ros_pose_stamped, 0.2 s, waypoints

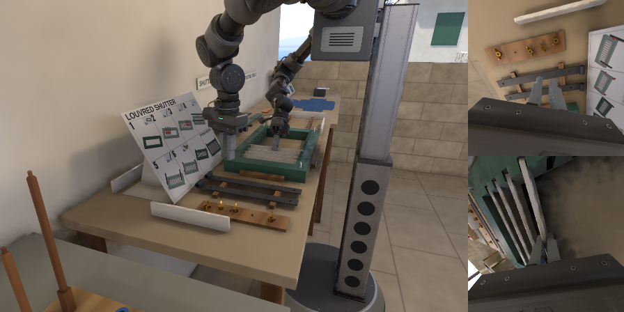R 257 70 35, -1 57 -82, 1 -82 -57, 7. L 300 474 158, 0 0 -100, 91 -41 0, 15. Base. Camera 16 1167 446, 33 -87 -37, -93 -36 0
right_pose: {position: {x: 0.2565, y: 0.0696, z: 0.0355}, orientation: {x: -0.953, y: -0.005, z: 0.004, w: 0.302}}
right_gripper: {position: 0.0067}
left_pose: {position: {x: 0.3004, y: 0.4741, z: 0.1579}, orientation: {x: -0.839, y: -0.545, z: 0.000, w: 0.002}}
left_gripper: {position: 0.0147}
base: {forward: 0.0000, left: 0.0000, turn_left: 0.000}

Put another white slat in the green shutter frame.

right_pose: {position: {x: 0.2568, y: 0.0715, z: 0.0317}, orientation: {x: -0.954, y: -0.003, z: -0.002, w: 0.301}}
right_gripper: {position: 0.0000}
left_pose: {position: {x: 0.3004, y: 0.4735, z: 0.1581}, orientation: {x: -0.839, y: -0.544, z: 0.003, w: 0.006}}
base: {forward: 0.0002, left: 0.0000, turn_left: 0.000}
